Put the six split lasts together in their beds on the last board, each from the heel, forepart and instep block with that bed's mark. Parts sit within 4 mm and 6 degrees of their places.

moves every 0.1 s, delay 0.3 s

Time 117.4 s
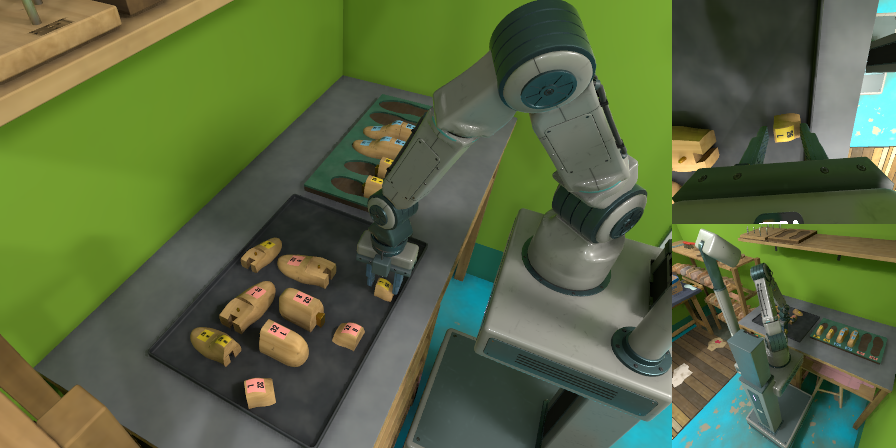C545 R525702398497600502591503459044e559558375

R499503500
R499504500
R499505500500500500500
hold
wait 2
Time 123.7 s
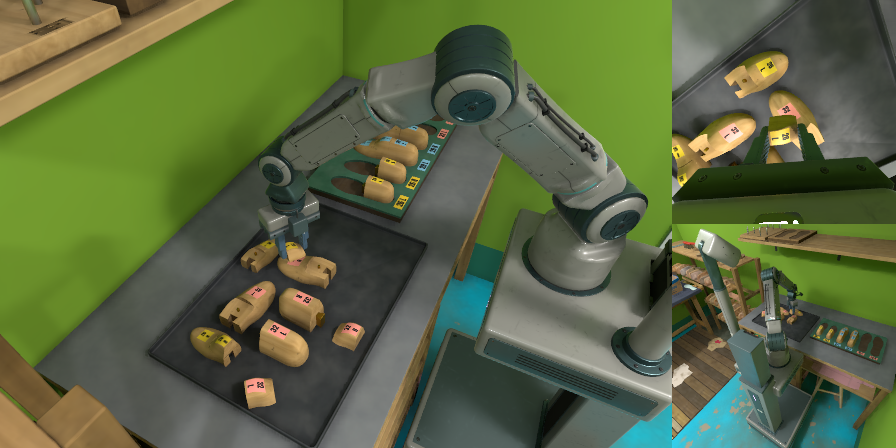C545 R476687411497600499582503558038e543570386

R479509504500488501500
R488511502500493500500
R493511502500496500500
R497509501
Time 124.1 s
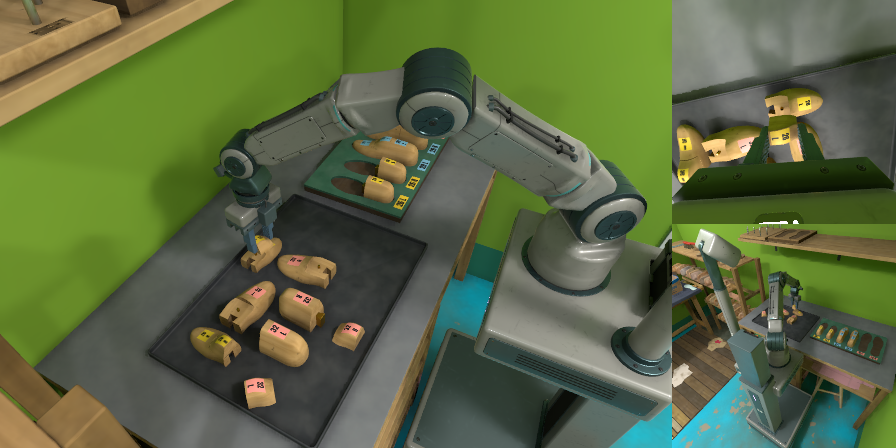C545 R460687415498600498558503581038e534581393

R499506500500499501500
R500504500
R500503500
hold
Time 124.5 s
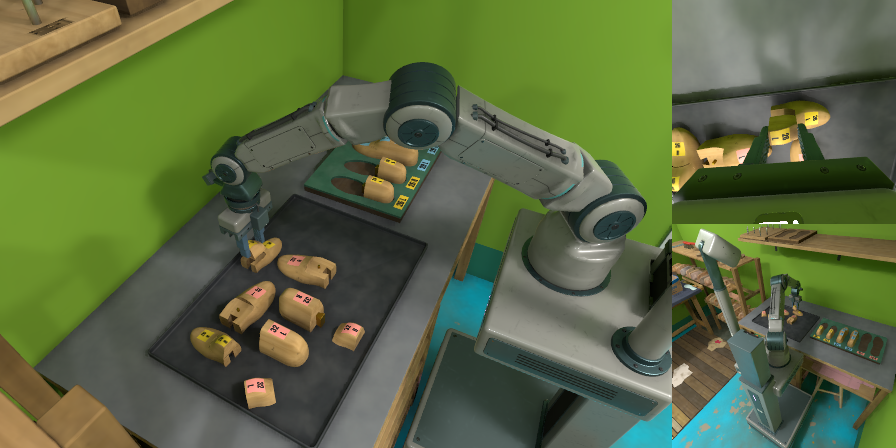C545 R457692416498600498552503585038e531586395

hold
R500500500
hold
hold
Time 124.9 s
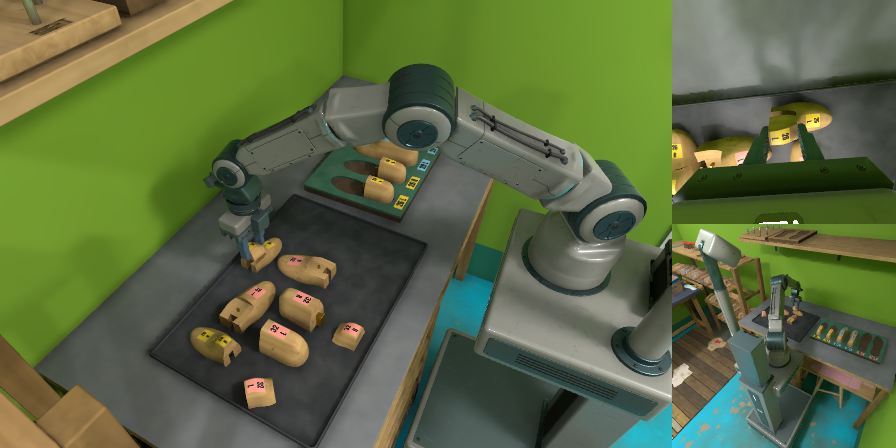C545 R457693416497600498551503586038e531586395

R500501500
R499502500
R498503501500500499500
R498502501
R499502501
R501503501499501500500
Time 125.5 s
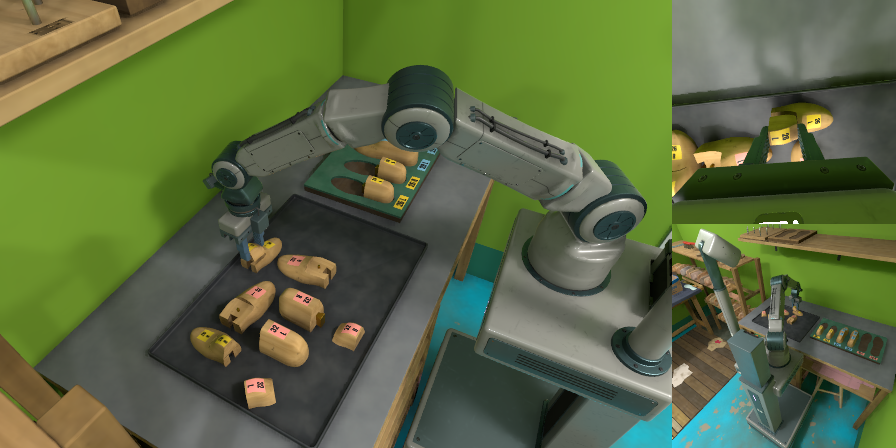C545 R456694416497600498551503586038e530587395

R501504501
R500505501500500500500
R500505500
R500505500
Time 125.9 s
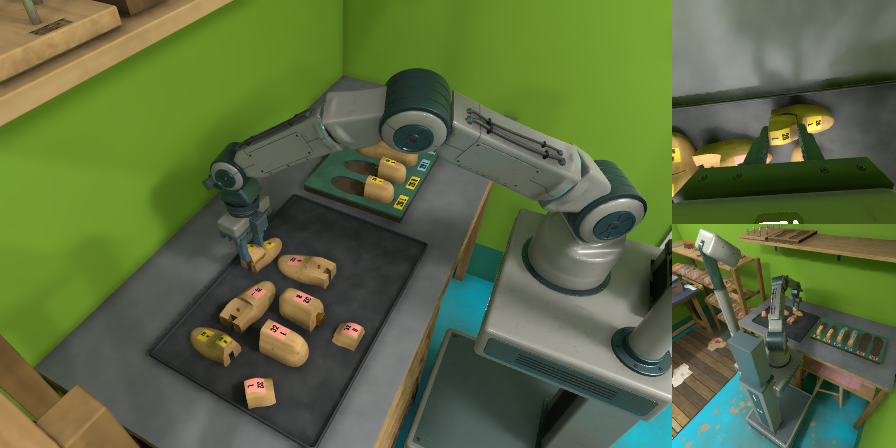C545 R456695416498600497552503585038e530588395

R500500500
hold
hold
hold
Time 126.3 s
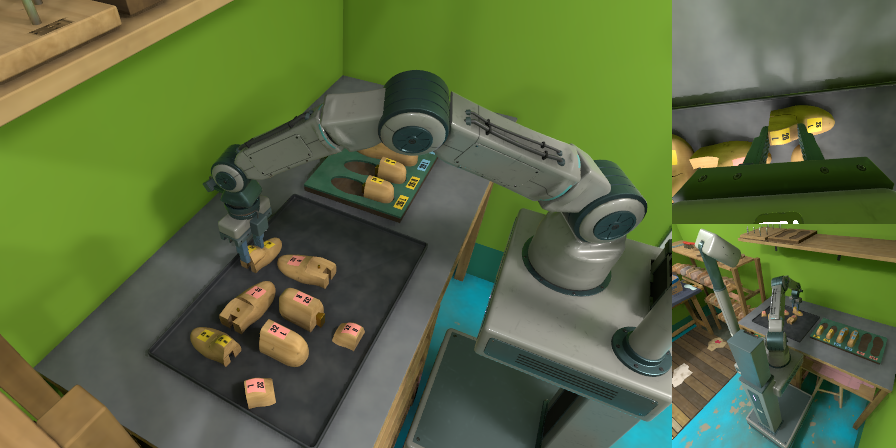C545 R456696417498600498552503585038e529589395

hold
hold
R500500500500500500511
hold
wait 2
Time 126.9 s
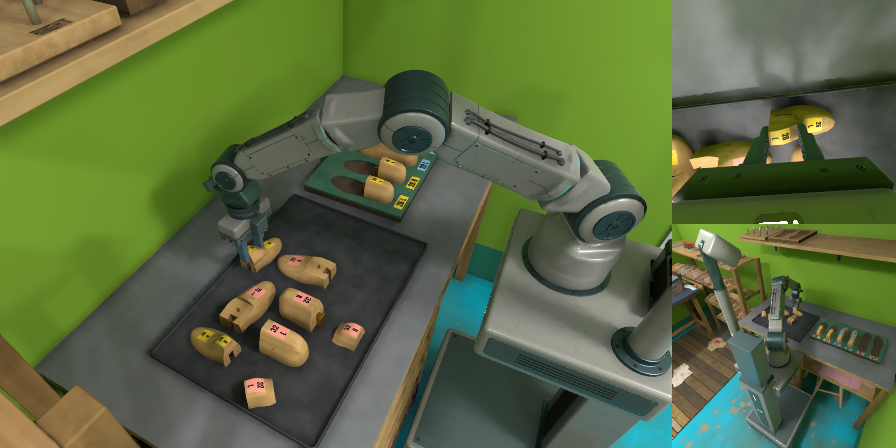C545 R456696416498600498552503585038e529589395

hold
hold
R500493500
R500487500
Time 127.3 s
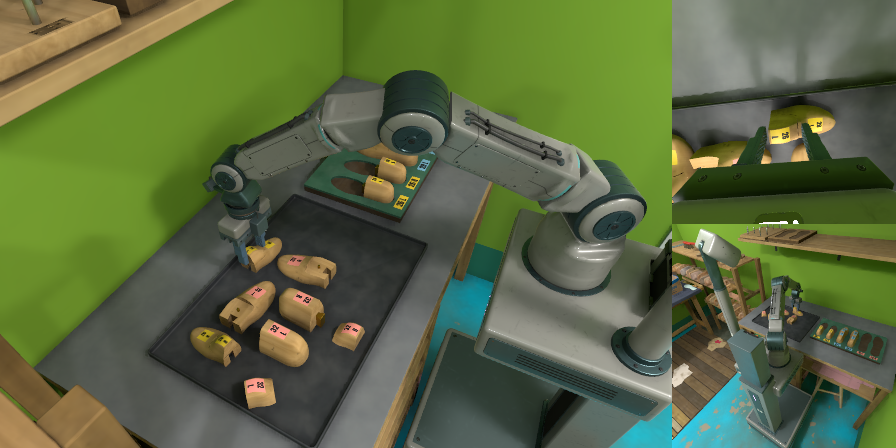C545 R456696416498600498552503585049e529589395

R501485500
R501488500
R502492503
R504496507
R507500511
